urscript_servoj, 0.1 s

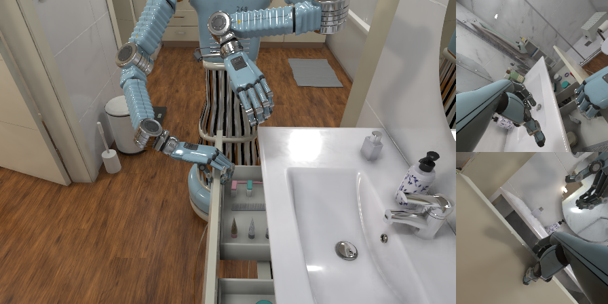R joints 47 33 -48 54 122 -54 -104, 561 -35 760, 20 19 -96, 0 98 20, 20, tips 16 70 128, 24 106 127, 6 107 127, -11 109 122, -28 113 106. L joints 86 37 -82 116 43 -112 104, 505 59 964, -8 25 -97, -95 -31 0, 69, tips 17 -47 128, 25 -132 127, 7 -132 127, -12 -133 123, -28 -135 106. Torso joints 395. Camera 1203 6 1404, -77 -1 -64, -1 100 1
servoj([0.8132, 0.5728, -0.8406, 0.9399, 2.1232, -0.9408, -1.8219]) # right
rq_move(207) # right
set_thumb([0.016, 0.070, 0.128]) # right
set_index([0.024, 0.106, 0.127]) # right
set_middle([0.006, 0.107, 0.127]) # right
set_ring([-0.011, 0.109, 0.122]) # right
set_little([-0.028, 0.113, 0.106]) # right
servoj([1.5020, 0.6373, -1.4292, 2.0258, 0.7482, -1.9531, 1.8118]) # left
rq_move(93) # left
set_thumb([0.017, -0.047, 0.128]) # left
set_index([0.025, -0.132, 0.127]) # left
set_middle([0.007, -0.132, 0.127]) # left
set_ring([-0.012, -0.133, 0.123]) # left
set_little([-0.028, -0.135, 0.106]) # left
set_torso([0.395])

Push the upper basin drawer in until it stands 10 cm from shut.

servoj([0.8385, 0.5243, -0.8860, 0.9333, 2.1388, -0.8809, -1.8065]) # right
rq_move(243) # right
set_thumb([0.019, 0.086, 0.122]) # right
set_index([0.024, 0.097, 0.125]) # right
set_middle([0.006, 0.101, 0.125]) # right
set_ring([-0.011, 0.106, 0.122]) # right
set_little([-0.028, 0.112, 0.106]) # right
servoj([1.5023, 0.6378, -1.4287, 2.0242, 0.7482, -1.9508, 1.8098]) # left
rq_move(92) # left
set_thumb([0.017, -0.046, 0.127]) # left
set_ring([-0.012, -0.134, 0.123]) # left
